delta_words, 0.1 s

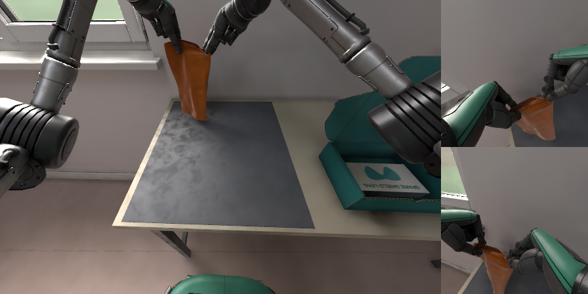R -35 138 519, -58 81 8, 4 -7 100, 0, tips 15 38 125, 25 47 125, 3 46 125, -10 43 56, -22 42 51. L -123 136 519, 25 97 5, -5 6 -100, 0, tips 14 -39 125, 17 -52 126, 7 -45 63, -10 -43 56, -22 -42 51. Base. Head 3 34. Camera 394, -1 74 67, 100 1 0

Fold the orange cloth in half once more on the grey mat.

R right 2 down 1 away 17 tipaway 4 tipright 1t502523491i496491496m502491494r500500500l500500500 L left 1 down 1 away 19 tipaway 4 ccw 1t503472487i504527487m500501501r499500500l501501500 E501500
